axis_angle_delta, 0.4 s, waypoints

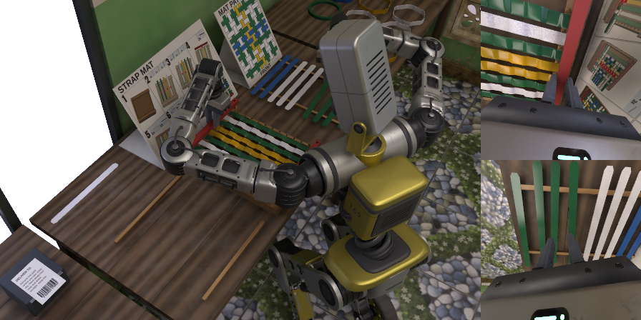R 446 -198 101, -1 0 -100, 71 70 0, 25. L 464 240 82, 0 0 -100, 88 47 0, 17. Base. Camera -579 691 1206, 58 -30 -76, -47 -89 0

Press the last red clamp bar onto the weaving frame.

left position: 0.0 -0.1 -0.9; gripper: 0.0
base: 0.0 0.0 0.0
